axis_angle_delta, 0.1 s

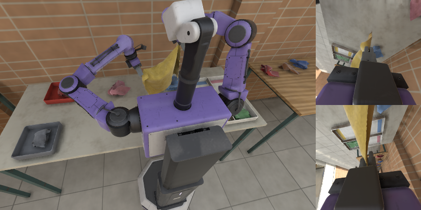R 467 -168 1235, 2 -53 -85, 100 -1 4, 6. L 463 109 1099, -2 -31 -95, 97 21 -9, 2. Base. Camera -283 189 1667, 63 -17 -76, -23 -97 3

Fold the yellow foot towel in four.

right position: 0.6 -0.6 3.7; rotation: -0.99 0.15 -0.06 7.8; gripper: 0.4
left position: 0.3 -2.4 0.1; rotation: -0.84 0.17 0.52 5.8; gripper: 0.5
base: 0.0 0.0 0.0
